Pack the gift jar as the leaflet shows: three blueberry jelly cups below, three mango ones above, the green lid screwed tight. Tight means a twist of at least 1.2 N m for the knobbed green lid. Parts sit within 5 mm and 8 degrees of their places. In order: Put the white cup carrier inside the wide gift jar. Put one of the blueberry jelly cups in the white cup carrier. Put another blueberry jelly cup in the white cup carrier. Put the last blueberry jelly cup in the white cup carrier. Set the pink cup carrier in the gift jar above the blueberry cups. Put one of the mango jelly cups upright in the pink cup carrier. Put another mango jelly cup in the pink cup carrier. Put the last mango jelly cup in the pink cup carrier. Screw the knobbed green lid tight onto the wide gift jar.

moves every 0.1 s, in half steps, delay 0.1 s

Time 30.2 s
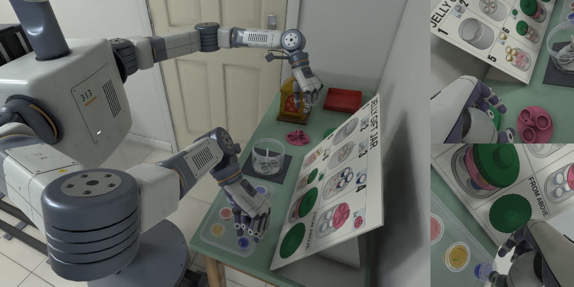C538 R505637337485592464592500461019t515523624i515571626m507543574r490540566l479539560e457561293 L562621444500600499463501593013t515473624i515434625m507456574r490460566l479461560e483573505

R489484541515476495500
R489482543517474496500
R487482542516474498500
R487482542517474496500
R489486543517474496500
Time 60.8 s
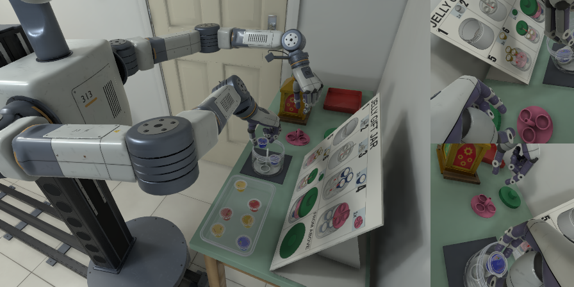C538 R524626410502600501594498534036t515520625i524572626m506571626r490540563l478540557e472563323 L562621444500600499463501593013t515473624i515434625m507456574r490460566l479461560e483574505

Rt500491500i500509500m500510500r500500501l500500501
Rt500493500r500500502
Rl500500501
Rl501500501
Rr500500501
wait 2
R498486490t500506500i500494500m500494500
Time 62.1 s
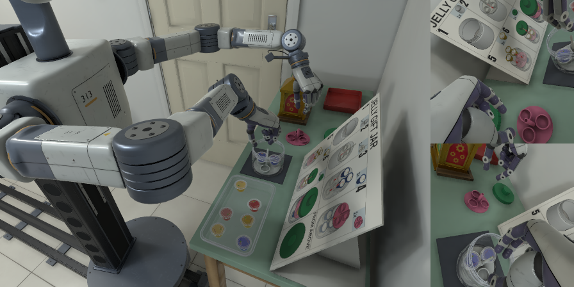C538 R521623400502600500595498530024t515526625i524565626m506565626r490540566l479539559e468560312 L562621445500600499463501593013t515473624i515434625m507456574r490460566l479461560e483574505

R480500414500508500500t500505499i499495499m500495499
R479502415498506499500m500498499
R476508416t500504498i499495499m500496499r500500499l500500499
R476514418499502502500t500503500i500499500m500499500r500500501l500500501e454498433
R476518418t500502500m500499500r500500499l500499500
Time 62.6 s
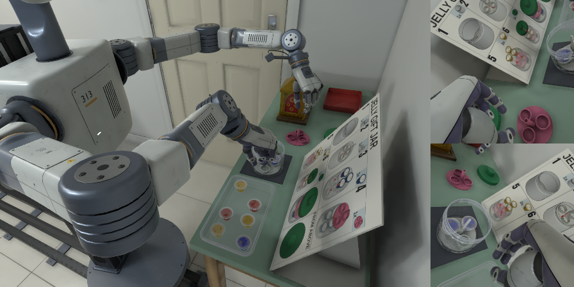C538 R516624379503600500597497526006t515536624i523556625m506557625r490540566l479539559e458560294 L562621445500600499463501593013t515473624i515434625m507456574r490460566l479461560e483574505

R478516417t500502500i500499500m500499500r500500497l500500498
R476516416t499500500i501500500r499500500l500499500
R476516416t500503499i500498499m500498499r500500499l500500499
R476518418t500499501i500501501m500501501r500500502l500500502
R477518421m500502501
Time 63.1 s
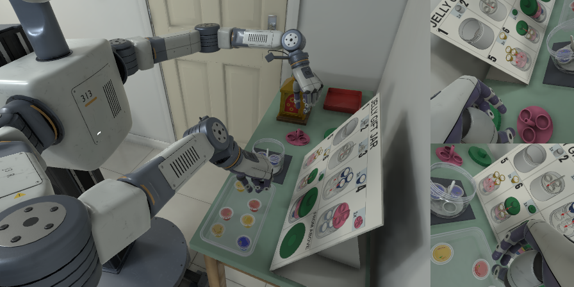C538 R510628358502600500597498525002t515538623i524555624m506555624r490540565l479539558e443562279 L562621444500600499463501593013t515473624i515434625m507456574r490460566l479461560e483574505

R475520420
R477522421
R477526430
R480532440e449510472
R485532459
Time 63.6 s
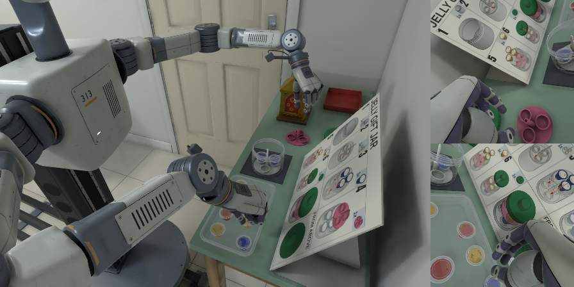C538 R504633339502600500597498525006t515536625i524557626m506558626r490540566l479539560e428566269 L562621444500600499463501593013t515473624i515434625m507456574r490460566l479461560e483574505

R490528476
R495518491
hold
hold
hold
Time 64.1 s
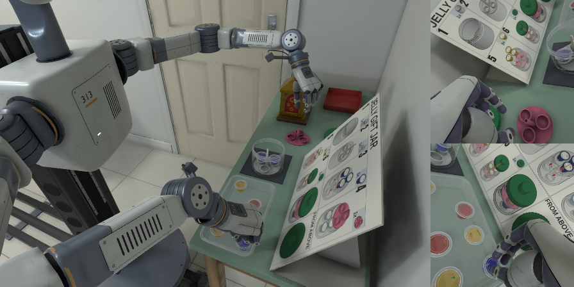C538 R502638335502600500597498525006t515536625i524557626m506558626r490540566l479539560e425567267 L562621445500600499463501593013t515473624i515434625m507456574r490460566l479461560e483574505

R500502500
R499504497
R499506497
R497506497
R498506499
R498506499
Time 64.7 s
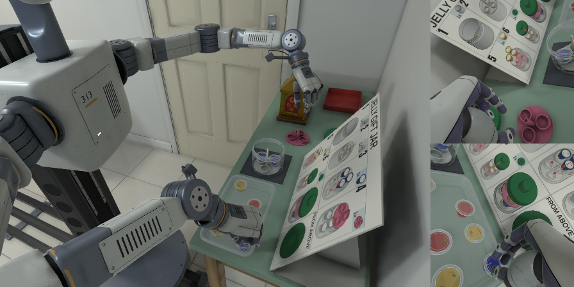C538 R502639334502600500597498525006t515536625i524557626m506558626r490540566l479539560e425568267 L562621444500600499463501593013t515473624i515434625m507456574r490460566l479461560e483574505

hold
R500502500
R500502500
R500504500
hold
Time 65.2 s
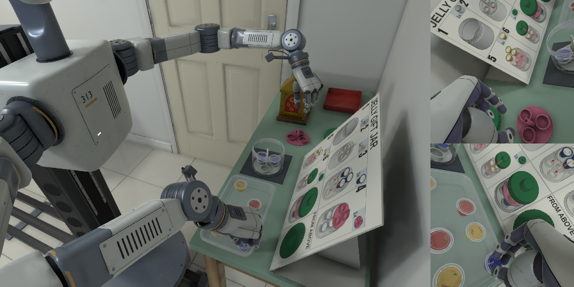C538 R501640334502600500597498525006t515536625i524557626m506558626r490540566l479539560e425568267 L562621444500600499463501593013t515473624i515434625m507456574r490460566l479461560e483574505

R500502500
R500502500
R500504500
R500500500i500501500
hold
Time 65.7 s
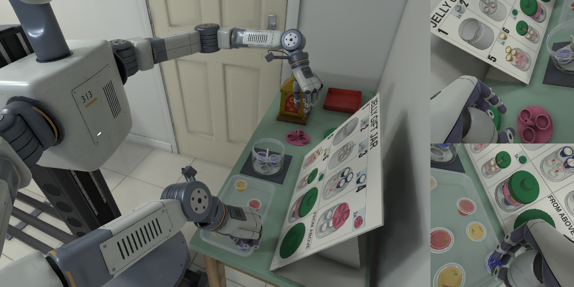C538 R501640334502600500597498525006t515536625i523557626m506558626r490540566l479539560e425568267 L562621445500600499463501593013t515473624i515434625m507456574r490460566l479461560e483574505

Rt500500499i500501499
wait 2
Ri500500501
Rt500500501
R500502500i500499500
hold
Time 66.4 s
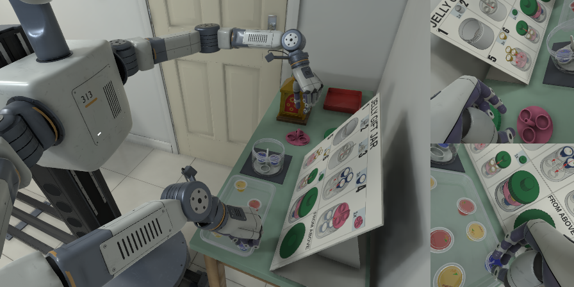C538 R501640334502600500597498525007t515536624i524558626m506558626r490540566l479539560e425568267 L562621444500600499463501593013t515473624i515434625m507456574r490460566l479461560e483574505

R499504502
R496502505
R495502507
R492502508t500500499m501500500
R492502508
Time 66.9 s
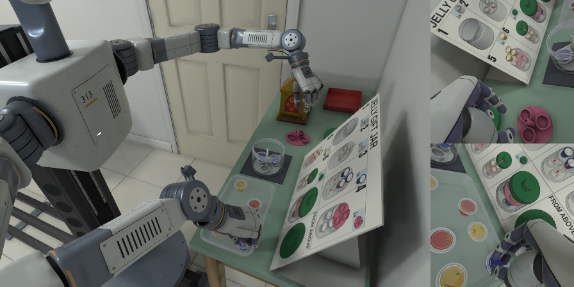C538 R501640335502600500597498525006t515536625i523557625m506557625r490540566l479539560e425569267 L562621444500600499463501593013t515473624i515434625m507456574r490460566l479461560e483574505

R492502508
R495500507
R495500507
R495502507t500500501
R495502507
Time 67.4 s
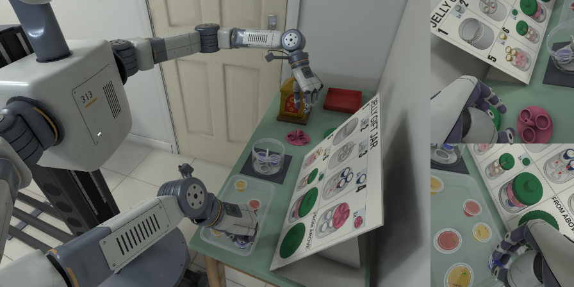C538 R499641337502600500597498525006t515536624i523557625m507557625r490540566l479539560e425569267 L562621444500600499463501593013t515473624i515434625m507456574r490460566l479461560e483574505

R495502507m499501500
R495502507
R496502505
hold
hold
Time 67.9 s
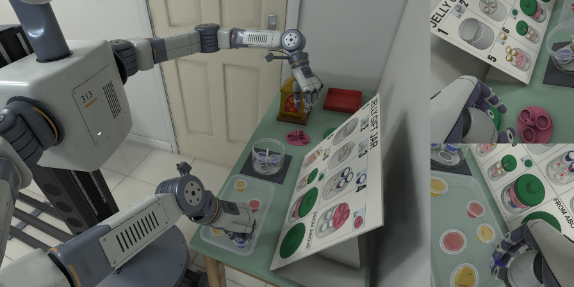C538 R498641338502600500597498525006t515536625i523557625m506557625r490540566l479539560e426569268 L562621445500600499463501593013t515473624i515434625m507456574r490460566l479461560e483574505

hold
R499502502m501501501
R498502504i501501501
R498502506
R497502507i500501500
R497502507
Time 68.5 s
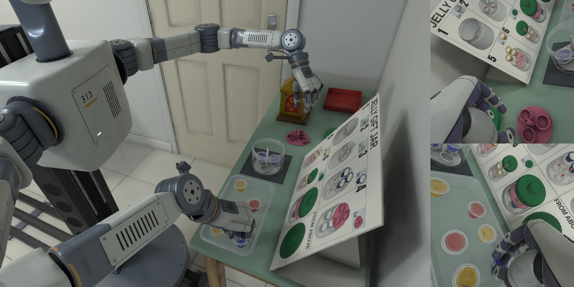C538 R498641339502600500597498525006t515536625i524558626m507557625r490540566l479539560e426569268 L562621445500600499463501593013t515473624i515434625m507456574r490460566l479461560e483574505

R497500507
R498500506i500499500
Ri500499500m500502502
hold
hold
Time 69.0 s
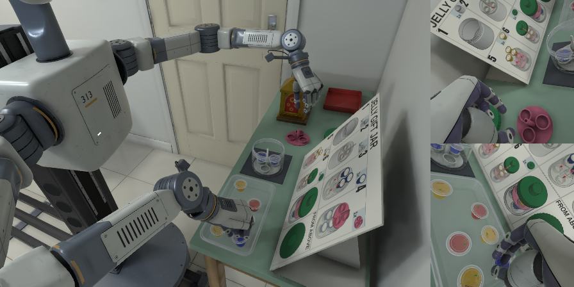C538 R497640340502600500597498525006t515536625i524557626m506556625r490540566l479539560e427569268 L562621445500600499463501593013t515473624i515434625m507456574r490460566l479461560e483574505

R500502500m500503501
hold
Rm500503501
hold
hold
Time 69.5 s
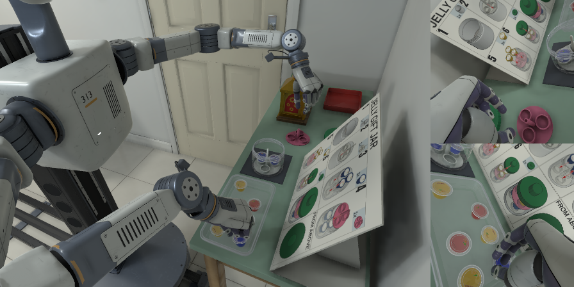C538 R497640340502600500597498525006t515536625i524557626m506557625r490540566l479539560e427569268 L562621445500600499463501593013t515473624i515434625m507456574r490460566l479461560e483574505

R500502500
hold
R500498500
R500490500
R500488500
Rm500499500
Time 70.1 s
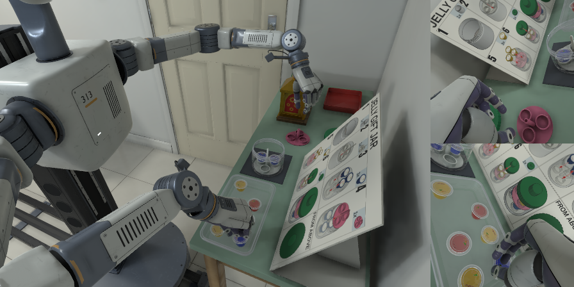C538 R497639340502600500597498525007t515536625i524557626m506559626r490540566l479539560e426569268 L562621444500600499463501593013t515473624i515434625m507456574r490460566l479461560e483574505

Rm500498499
hold
hold
R503498497500494500500t500490500i500510500m500510500
R505498493500490500500t500482500i500516500m500518500
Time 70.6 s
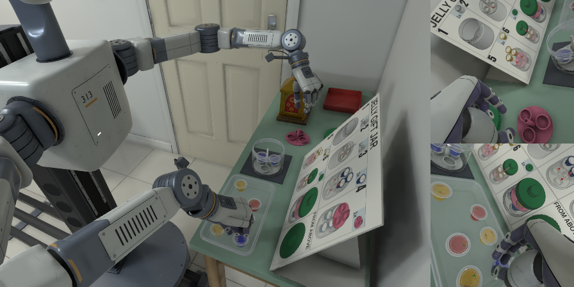C538 R497639340502600500596498526011t515534625i524559626m506560626r490540566l479539560e426569268 L562621444500600499463501593013t515473624i515434625m507456574r490460566l479461560e483574505

R508500492500486500500i500516500
R509502493500486500500
R509502493500486500500
R509502493500488500500
R507500494500492500500
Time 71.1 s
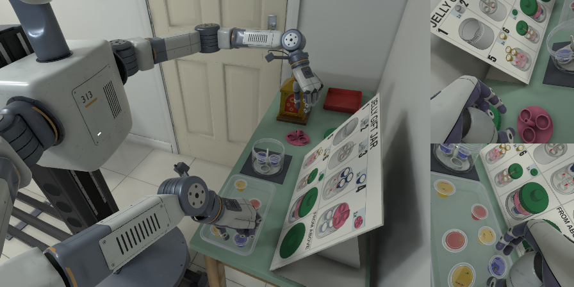C538 R499639339502600500593498537042t515518625i524575626m506575626r490540566l479539560e425567267 L562621444500600499463501593013t515473624i515434625m507456574r490460566l479461560e483574505

hold
R500500500
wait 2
R500504500501498498500
R501506498
R502510496502496501500
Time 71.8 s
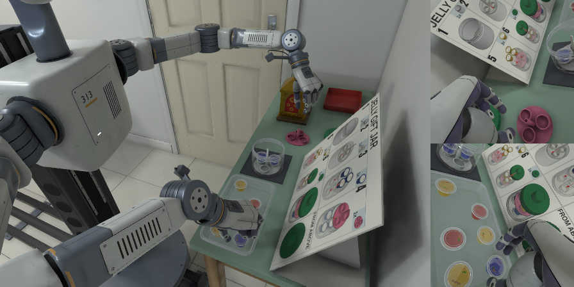C538 R500640338503600500592497539042t515518625i524575626m506575626r490540566l479539560e425568267 L562621445500600499463501593013t515473624i515434625m507456574r490460566l479461560e483574505

R502512496502496501500
R502516496500496500500
R501514498
R500510500
R500508500
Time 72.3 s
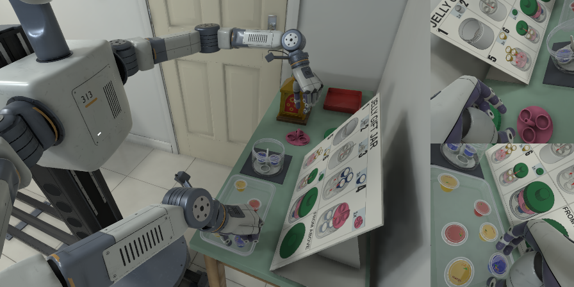C538 R500643338502600501591497541042t515519625i524575626m506575626r490540566l479539560e425569267 L562621445500600499463501593013t515473624i515434625m507456574r490460566l479461560e483574505

hold
hold
Rt500499499
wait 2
R501500498t500502500i500499500m500498500
R502500496t500506500i500497499m500497499r500500498l500500498
Rr500500497l501500497
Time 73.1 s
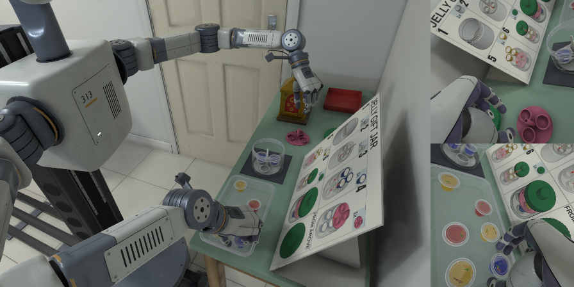C538 R500643337502600501591498541040t515519624i524575625m506574626r490540566l479539560e425569267 L562621444500600499463501593013t515473624i515434625m507456574r490460566l479461560e483574505

Rt500499500i500499500m500499500r500500501l501500500
Rt500502500i500498500m500497500r500501500l500501500
Rr500501498l500501499
Rt500504500r500500497l500500497
Ri500498500m500497499r500500497l500500498
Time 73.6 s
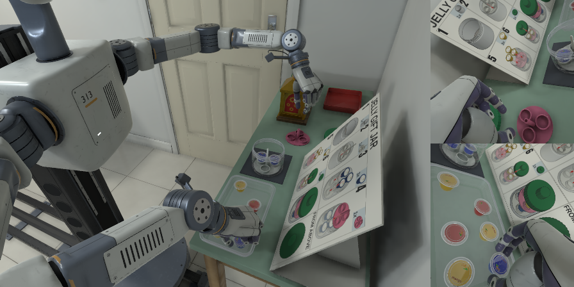C538 R500643337502600501591497541034t515522624i524571625m506572625r490541563l479540557e425569267 L562621444500600499463501593013t515473624i515434625m507456574r490460566l479461560e483574505

Rr500500497l500500498
Rt500504499m500496499r500501498l500501498
Ri500499500
R498492499
R498476499
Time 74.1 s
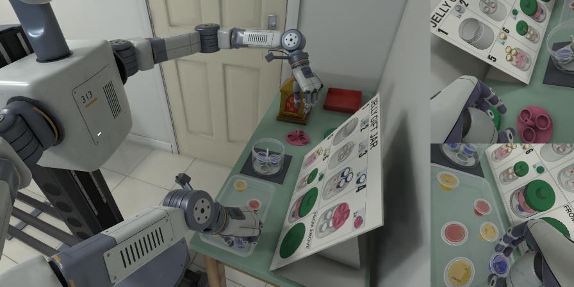C538 R500643337502600501591497541033t516523624i524570625m506571625r490541560l479541554e425569267 L562621444500600499463501593013t515473624i515434625m507456574r490460566l479461560e483574505

R498456499
R499438502
R503432508500502500500e496464500
R507432514500506500500
R511436526499510502500
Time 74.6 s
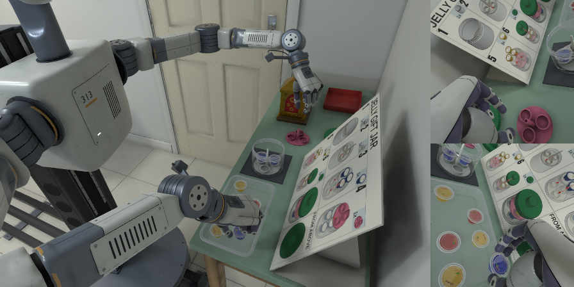C538 R500630338503600501591497540033t516523624i524570625m506571625r490541560l479541554e423562267 L562621444500600499463501593013t515473624i515434625m507456574r490460566l479461560e483575505

R514438534499512502500
R516452546
R520474556500504500500
R525492565
R528500568500502500500
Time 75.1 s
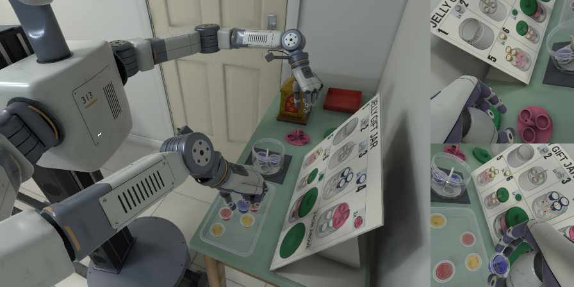C538 R504619348502600500594498534033t516523624i524570625m506571625r490541560l479541554e434557273 L562621444500600499463501593013t515473624i515434625m507456574r490460566l479461560e483575505

R527502570e565490547
R525502569
R523500568
R523500568
R524500567
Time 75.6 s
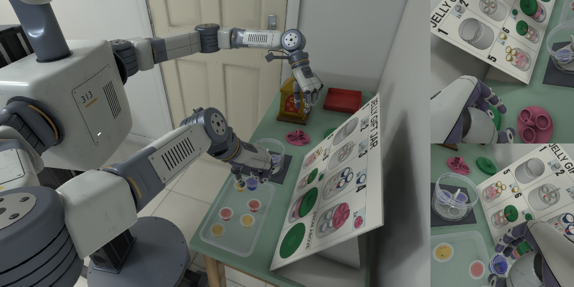C538 R510619365502600500594498534033t516523624i524570625m506571625r490541560l479541554e449556285 L562621444500600499463501593013t515473624i515434625m507456574r490460566l479461560e483574505

R523500568
R523500568
R525500569
R528498568e542494561
R526496567
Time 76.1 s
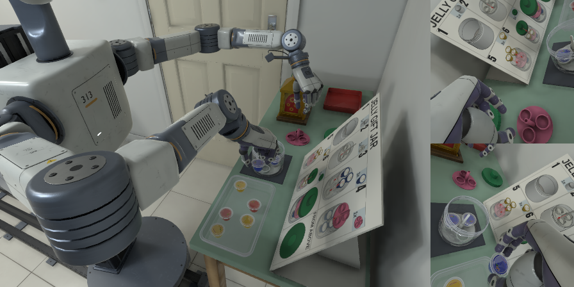C538 R517620382502600500594498534033t516523624i524570625m506571625r490541560l479541554e461556300 L562621444500600499463501593013t515473624i515434625m507456574r490460566l479461560e483574505

R525498565
R524500567
R521508559
R516522544
R511532526
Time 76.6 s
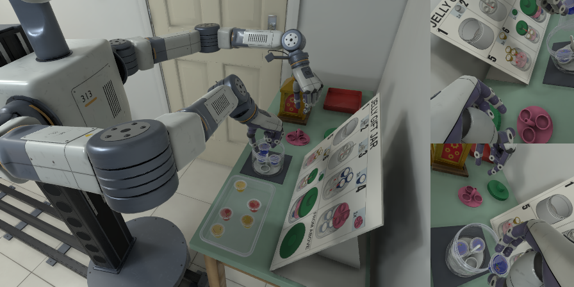C538 R523620398502600500594498534033t516523624i524570625m506571625r490541560l479541554e468557313 L562621445500600499463501593013t515473624i515434625m507456574r490460566l479461560e483574505

R504534512
R498524504
R497512501
hold
R500500500
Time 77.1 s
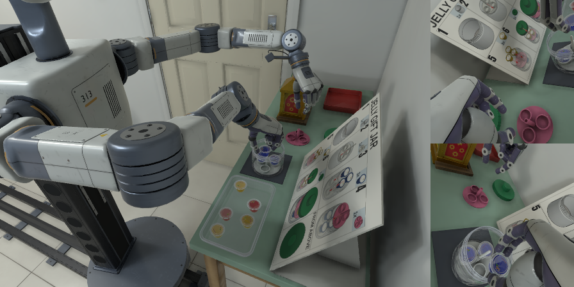C538 R523626400502600500594498534033t516523624i524570625m506571625r490541560l479541554e469560315 L562621444500600499463501593013t515473624i515434625m507456574r490460566l479461560e483574505

Rt499504500
hold
hold
R502500501
R502502501
R504502502i500499500m500497500
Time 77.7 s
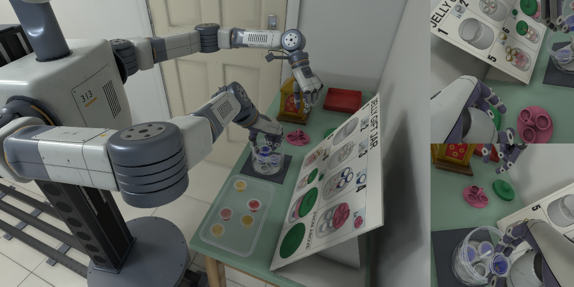C538 R524626400502600500594498534033t515523625i524570625m506571625r490541560l479541554e469560315 L562621444500600499463501593013t515473624i515434625m507456574r490460566l479461560e483574505

R504502500
Rt499503499l500500501
Rt499502499r500500501
Rm500497499l500499501
Rt500502500r500499502l501499501
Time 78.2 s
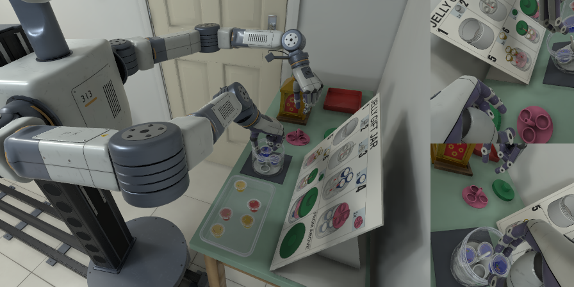C538 R524626400502600501594498534033t514522624i524569625m506571626r490541561l478541555e469560316 L562621444500600499463501593013t515473624i515434625m507456574r490460566l479461560e483574505

Rt500505499r500500501
Rt501506499m500497499r500500499
R501500503l500501499
R500500504i500499500
Rm500496499
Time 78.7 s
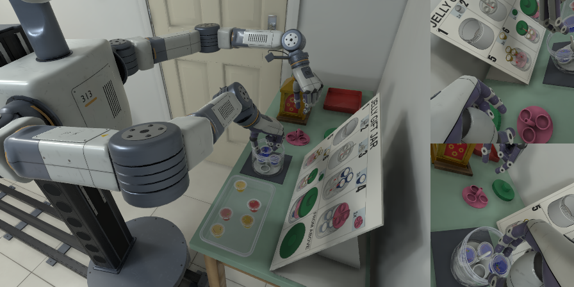C538 R524626400502600500594498534032t515523624i524569625m506571625r490541561l479540555e470560316 L562621444500600499463501593013t515473624i515434625m507456574r490460566l479461560e483574505

hold
hold
Rt500503500m500497500
Rt500501500m500499500
Rt500499500i500501500m500501500
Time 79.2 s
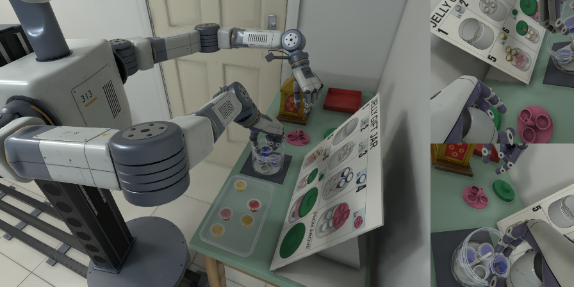C538 R524626401502600500594498534033t515522624i524569625m506571626r490541561l479541555e470560316 L562621444500600499463501593013t515473624i515434625m507456574r490460566l479461560e483574505

Rt500497500i500504500m500503500
Rt500495500i500506500m500505500
Rt500491500i500510500m500509499r500500502l500500502
Rt500493500i500508500
Rr500500502
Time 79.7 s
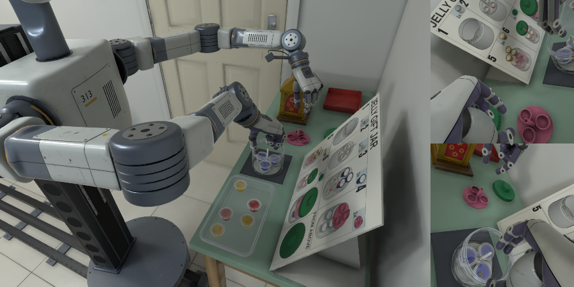C538 R524626401502600500594498534051t515514624i524579625m506580625r490541562l479540556e470560316 L562621444500600499463501593013t515473624i515434625m507456574r490460566l479461560e483574505

Ri500502500m500501500r500500502l500500502
hold
Rr500500502
Rl500499501
Rr500499502l500499501
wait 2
R496486494t500505500i500495500m500495500 L498504499500498500500t500503500i500497500
R488476486 L499508497500494500500
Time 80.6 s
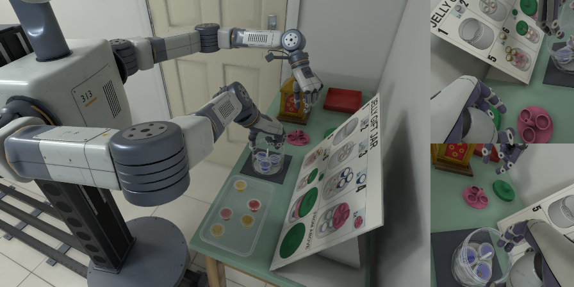C538 R524626400502600500594498534052t515513624i524580625m506580625r490540566l478539559e469560316 L562621444500600499463501593014t515474624i515433625m507456574r490460566l479461560e483574505

R475478466t500501500i500499500m500499500 L499514497500490500500
R463492448t500505500i499498500m500498500r500500499 L498514495500490500500
R459502437t500499500i499500500m500500501r499500500 L498516495500490500500
R458504435t500504500i500497500m500498500r500500499 L498516495502488501500
R458504435t500499500i500499500r500501500 L499516497500486500500
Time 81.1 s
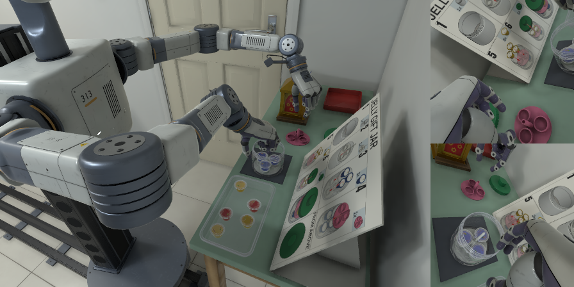C538 R516623388503600501594497534044t515518624i523576625m506577626r490540566l478539559e463558303 L561625443500600499455501589017t515476624i515431625m507456574r490460566l479461560e482575506

R455506436500502500500t500501500 L499516497500488500500
R455510436500506500500t500499500i500501500r500500501 L499516497500488500500
R457514437499510502500e459500448 L498516495500488500500
R459518437499512502500 L498516495500488500500
R458518439499514502500 L497516497500488500500
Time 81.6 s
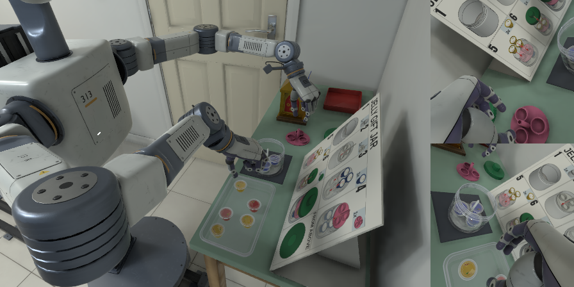C538 R505626373502600501596498528043t515518624i523576625m506576625r490540566l478539559e453558288 L561629442500600499445501584017t515476624i515431625m507456574r490460566l479461560e481576508

R459518442500514500500 L499516497500488500500
R458520439500516500500 L499520497502488501500
R458518439500514500500 L500524496502490501500
R457518437499514502500 L500528496500492500500
R457518437499514502500 L499530497
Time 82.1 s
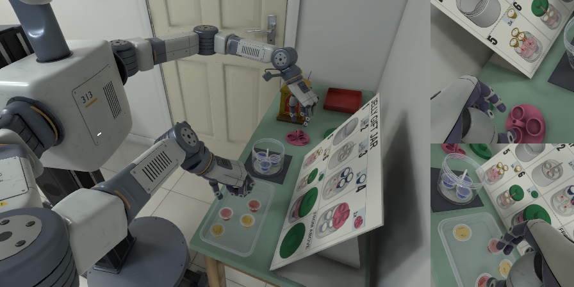C538 R494630358503600501599497516043t515518624i523576625m506576625r490540566l478539559e440562277 L561634442500600500438500578017t515476624i515431625m507456574r490460566l479461560e481577508

R458522439499514502500 L498530499500498500500
R465528449500510500500e450514468 L500526500e501502498
R474534459500506500500 L500524500
R483536469 L502518501
R490532478 L500516500
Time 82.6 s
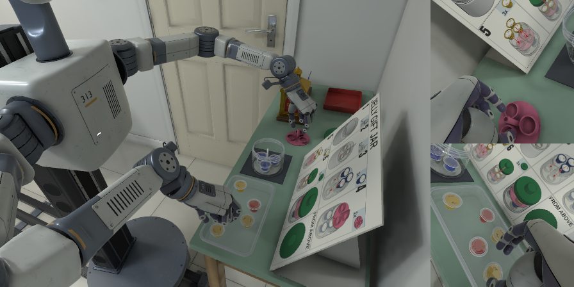C538 R486637346502600500600498508043t515518624i523576625m506576625r490540566l478539559e429566269 L560640442500600500437500578017t515476624i515431625m507456574r490460566l479461560e481579508

R496518490
hold
hold
hold
Lt501495500i500505500
L502500501
